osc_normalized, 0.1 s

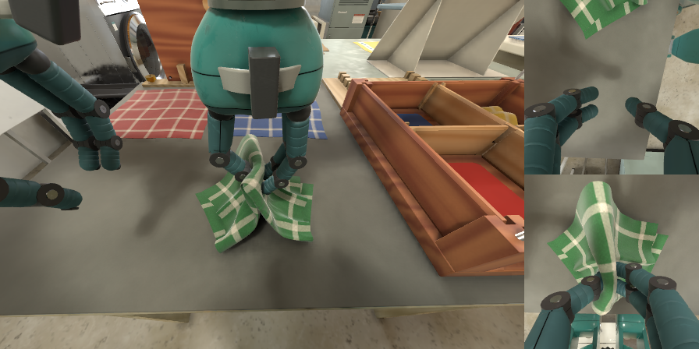R 324 2 71, 0 0 -100, 9 -100 0, 0, tips 0 -10 147, 12 6 147, -12 6 148. L 299 174 102, 0 0 -100, -100 -2 0, 30, tips 0 24 146, 12 -23 147, -12 -23 147. Base. Head 0 48. Camera 187 0 226, 67 0 -74, 0 -100 0

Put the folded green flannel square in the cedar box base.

[0.000, 0.000, 0.000, 0.000, 0.000, 0.000, 1.00, 0.000, 0.000, 0.000, 0.000, 0.000, 0.000, 0.000, 0.000, 0.000, 0.000, 0.000, 0.000, 0.000, 0.000, 0.000, 0.52, 0.000, 0.000, 0.000, 0.000, 0.000, 0.000, 0.000, 0.000, 0.000, 0.000, 0.000, 0.000, 0.000, 0.000]
